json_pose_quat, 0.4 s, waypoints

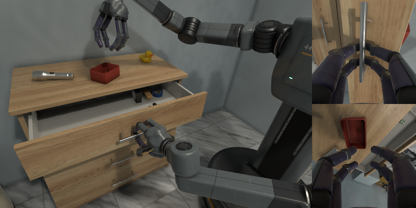R 650 -559 316, 25 7 -97, -56 82 -8, 34, tips 22 -27 176, 22 26 176, -22 26 176, -22 -26 176. L 635 -291 42, 6 -94 -34, 2 -34 94, 0, tips 22 8 175, 22 -5 174, -22 -6 174, -22 6 174. Camera 896 206 539, -46 -70 -54, -86 51 6
{"right": {"position": [0.650, -0.559, 0.316], "rotation": [0.130, -0.296, 0.946, -0.002], "gripper": 0.034, "thumb": [0.022, -0.027, 0.176], "index": [0.022, 0.026, 0.176], "middle": [-0.022, 0.026, 0.176], "ring": [-0.022, -0.026, 0.176]}, "left": {"position": [0.635, -0.291, 0.042], "rotation": [0.575, 0.818, 0.026, 0.017], "gripper": 0.000, "thumb": [0.022, 0.008, 0.175], "index": [0.022, -0.005, 0.174], "middle": [-0.022, -0.006, 0.174], "ring": [-0.022, 0.006, 0.174]}}

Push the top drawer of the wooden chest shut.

{"right": {"rotation": [0.130, -0.297, 0.946, -0.001], "middle": [-0.022, 0.027, 0.175], "ring": [-0.022, -0.027, 0.176]}, "left": {"position": [0.635, -0.422, 0.041], "rotation": [0.573, 0.819, 0.027, 0.019], "thumb": [0.022, -0.012, 0.164], "index": [0.022, 0.020, 0.159], "middle": [-0.022, 0.020, 0.159], "ring": [-0.022, -0.022, 0.158]}}
